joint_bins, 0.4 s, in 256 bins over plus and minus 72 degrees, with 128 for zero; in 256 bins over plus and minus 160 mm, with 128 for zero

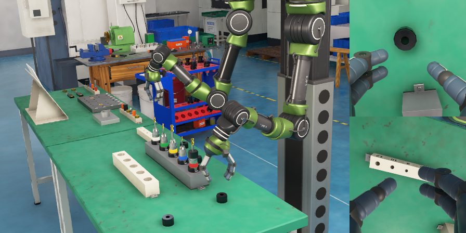R joints 31 11 127 -25 -104 -154, 424 -474 202, 0 0 -100, -34 94 0, 26, tips 0 -22 145, 12 21 147, -12 21 146. L joints 13 5 114 17 -82 157, 527 290 91, -1 -1 -100, 97 -24 -1, 47, tips 0 33 146, 12 -32 146, -12 -32 147. Torso joints 666. Base. Camera 1300 1588 781, -41 -86 -29, -89 45 -6

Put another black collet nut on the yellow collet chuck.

128 128 128 128 128 128 54 128 128 128 128 128 128 128 128 128 129 127 125 128 133 128 97 128 128 128 128 128 128 128 128 128 128 128 128 128
